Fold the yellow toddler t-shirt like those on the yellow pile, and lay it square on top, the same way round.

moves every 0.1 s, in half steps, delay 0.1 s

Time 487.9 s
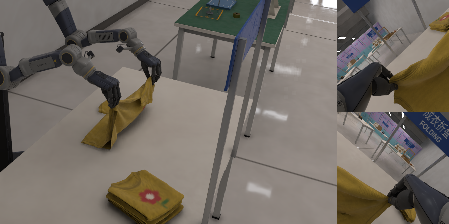C530 R471707618527596493593472478000t513539625i521550625m504549626r488547622l472549609e364701635 L506721701523596484420528553000t517458625i523446627m503454624r487453622l473451609e411707759

R478498509 L476498510 B511500500
R476498510 L476498510 B512500500
R476498510 L476500510 B512500500
R474500511 L476498510 B513500500
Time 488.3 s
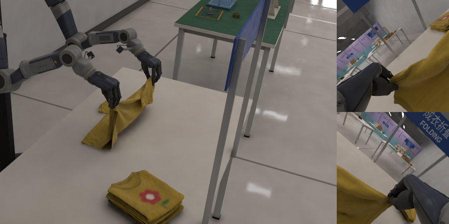C530 R471707618527596493593472478000t513539625i521550625m504549626r488547622l472549609e366703634 L506721700523596484420528553000t517458625i523446627m503454624r487453622l473451609e412709759

R472500511 L472498511501500502500 B514500500
R472500511 L473498513 B514500500
R472498511 L473500513 B514500500
R470498512 L470500512 B515500500
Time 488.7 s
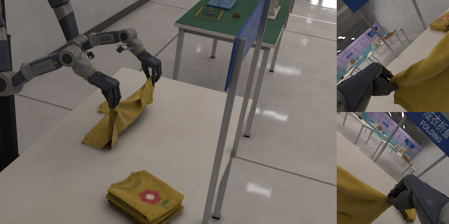C530 R471707618527596493593472478000t513539625i521550625m504549626r488547622l472549609e367706634 L506721701522596484420527553000t517458625i523446627m503454624r487453622l473451609e413711757

R469498513 L468498511 B516500500
R470498512 L468498511 B516500500
R470500512 L470500512 B516500500
R469500513 L469500513 B516500500
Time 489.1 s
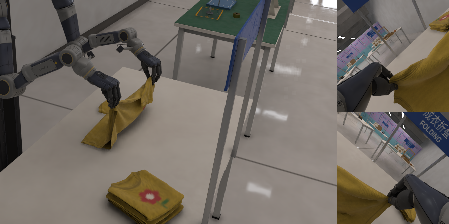C530 R472707618527596493593472478000t513539625i521550625m504549626r488547622l472549609e369709635 L506721700522596484420527553000t517458625i523446627m503454624r487453622l473451609e413713756

R466498512 L467498514 B517500500
R466498512 L467498514 B517500500
R469500513 L469500513 B517500500
R469500513 L469500513 B517500500
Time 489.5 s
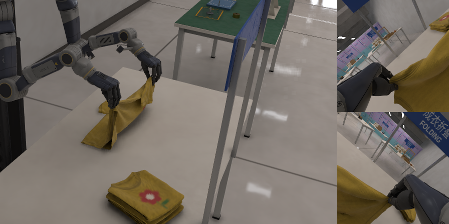C530 R471707618527596493593472478000t513539625i521550625m504549626r488547622l472549609e372712636 L506721701523596484420527553000t517458625i523446627m503454624r487453622l473451609e413715754

R467498514 L467498514 B517500500
R467498514 L467498514 B517500500
R467498514 L469500513 B517500500
R469500513 L469500513 B516500500
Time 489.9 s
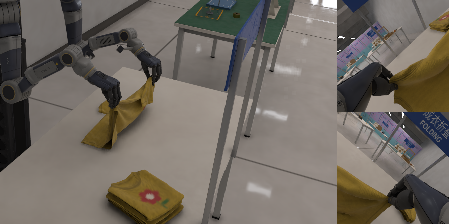C530 R472707618527596493593472478000t513539625i521550625m504549626r488547622l472549609e374714637 L506721701523596484420528553000t517458625i523446627m503454624r487453622l473451609e413716752

R469500513 L469498513 B516500500
R469498513 L469498513 B516500500
R470498510 L470500512 B516500500
R470500510 L472500511 B515500500
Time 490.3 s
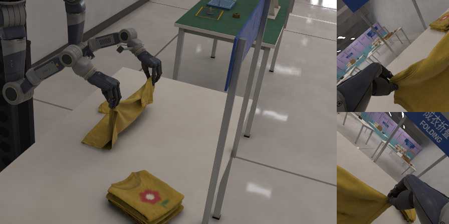C530 R472707618527596493593472478000t513539625i521550625m504549626r488547622l472549609e376716639 L506721701522596484420527553000t517458626i523446627m503454624r487453622l473451609e413717750

R470500512 L472498511 B515500500
R472498511 L472498511 B514500500
R474498511 L472500511 B514500500
R474500511 L474500511 B513500500
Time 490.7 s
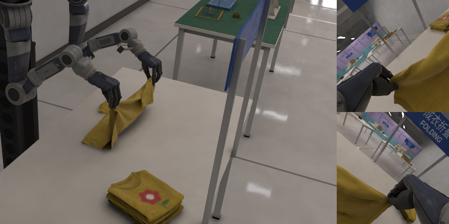C530 R472707618527596493593472478000t513539625i521550625m504549626r488547622l472549609e378716642 L507721700522596484420527553000t517458626i523446627m503454624r487453622l473451609e412717748

R476498510 L476498510 B512500500
R476498510 L476498510 B512500500
R478500509 L478498509 B511500500
R479500508 L479500508 B510500500
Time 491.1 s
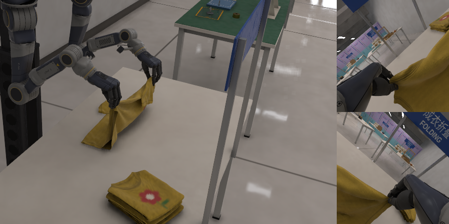C530 R472707618527596493593472478000t513539625i521550625m504549626r488547622l472549609e379717644 L506721700522596484420527553000t517458626i523446627m503454624r487453622l473451609e412716746

R480500510 L481500507 B510500500
R482498509 L482498509 B509500500
R485498505 L484498508 B508500500
R485498505 L485500505 B507500500
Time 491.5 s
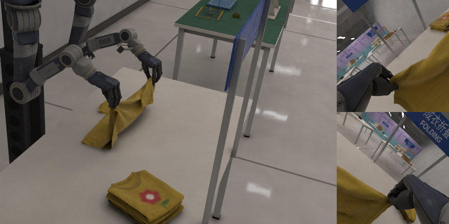C530 R472707618527596493594472478000t513539625i521550625m504549626r488547622l472549609e380717646 L507721701522596484420527553000t517458626i523446627m503454624r487453622l473451609e411716744

R487500506 L487500504 B506500500
R489500505 L489498505 B505500500
R490498503 L491498504 B504500500
R492498502 L492500502 B503500500
